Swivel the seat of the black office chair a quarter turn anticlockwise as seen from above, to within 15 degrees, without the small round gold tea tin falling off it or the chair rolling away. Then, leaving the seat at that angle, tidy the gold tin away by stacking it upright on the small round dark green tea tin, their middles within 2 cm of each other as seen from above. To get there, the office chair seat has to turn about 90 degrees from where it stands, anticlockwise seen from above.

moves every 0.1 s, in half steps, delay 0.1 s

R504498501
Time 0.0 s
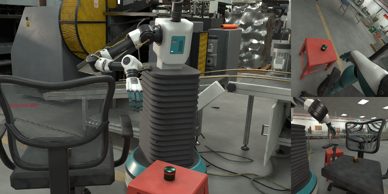C515 R490607601500600500525500403096t515488623i521606624m504606625r487607622l472604602e429566683

Re506510505
R503498500e515524510
Re527536517
R502500501e539544522
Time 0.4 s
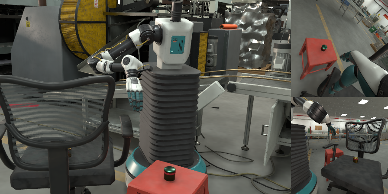C515 R490607601501600500525500403096t515488623i521606624m504606625r487607622l472604602e432571685

Re542540524
Re548534524
Re549526525
Re548516524
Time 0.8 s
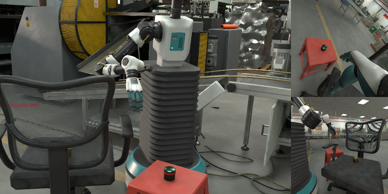C515 R490607601501600500525500403096t515488623i521606624m504606625r487607622l472604602e443579690

Re546506522
Re543500523
Re543492523
Re542486521
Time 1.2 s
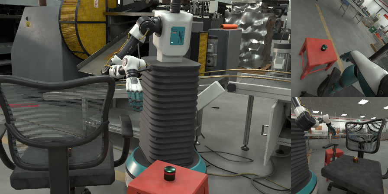C515 R490607601501600500525500403096t515488623i521606624m504606625r487607622l472604602e453579695

Re538480520
Re536476519
Re533472517
Re530470514
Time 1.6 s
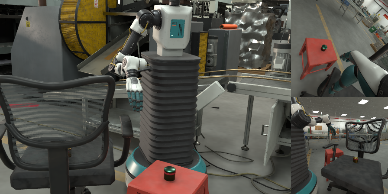C515 R490607601501600500525500403096t515488623i521606624m504606625r487607622l472604602e461575699

Re525470513
Re524468512
Re522466511
Re521464509
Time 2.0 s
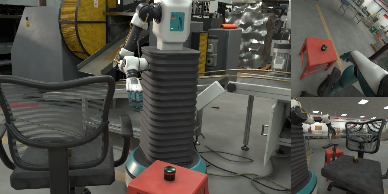C515 R490607601501600500525500403096t515488623i521606624m504606625r487607622l472604602e467568701

Re521464506
R502496501e519464505
Re516466505
Re513470503
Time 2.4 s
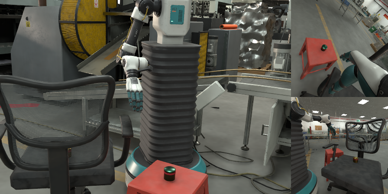C515 R490607601500600500525500403096t515488623i521606624m504606625r487607622l472604602e471561703

R503498500e510474500
Re508478499
Re506482499
hold
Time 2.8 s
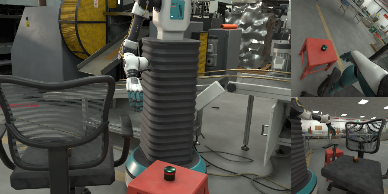C515 R491607601501600500525500403096t515488623i521606624m504606625r487607622l472604602e473556703

Re500490500
hold
hold
R502496501
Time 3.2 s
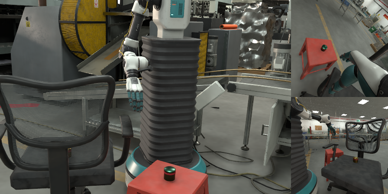C515 R491607601501600500525500403096t515488623i521606624m504606625r487607622l472604602e474555703

hold
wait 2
R501498498500502500500t500505501i500495501m500495500r500495500l500497502
R501498498500504500500
R500500500502508501500i500494501m500495500r500495500l500497502
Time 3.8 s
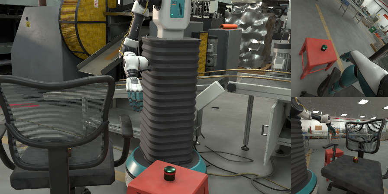C515 R490607601501600500524500403096t515491624i521602625m504604625r488604622l472603603e474555703

R497500500504514501500t500504501i500498500m500499500r500497500l500497502
R494502498504518501500t500511502i500495501m500498500
R493504496504522501500t500504501i500499500m500499500
R493508496507528501500t500508501i500496501m500497500r500499500
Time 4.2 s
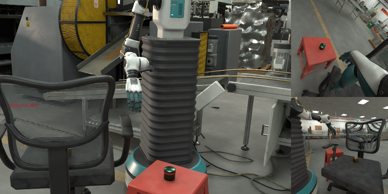C515 R489608601500600503514503401085t515499625i521597626m504601625r488600622l472599605e477556702

R491508495507532501500t500495499i500502500m500499500
R490508497509532502500m500499500
R490508497509532502500i500502499
R489508494507532501500
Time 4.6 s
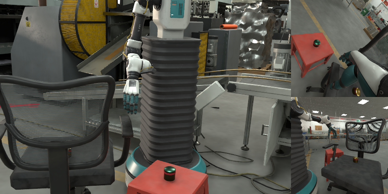C515 R487611600501600509491509401088t515496625i521598626m504599625r488599622l472599605e481557699

R488508496507532501500
R487506497509532502500
R490506497509532502500
R490508497509532502500
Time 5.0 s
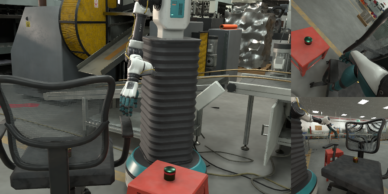C515 R484613599503599514468514406088t515495625i521598625m504599625r488599622l472599605e484557695

R490510497509532502500
R488510496509532502500
R488508496507534504500
R490508497506532502500
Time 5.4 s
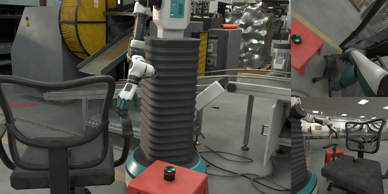C515 R482615599506598519447519418089t515495625i521598625m504599625r488599622l472599605e487557689

R488508498507532501500
R490508497509532502500
R488506496509532502500
R490508497507532501500
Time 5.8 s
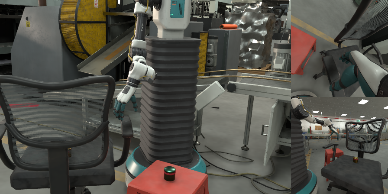C515 R479618598510597522428523434089t515495625i521598625m504599625r488599622l472599605e489556683

R487508497507532501500
R487508497509532502500
R488506498509532502500
R488506498507532501500
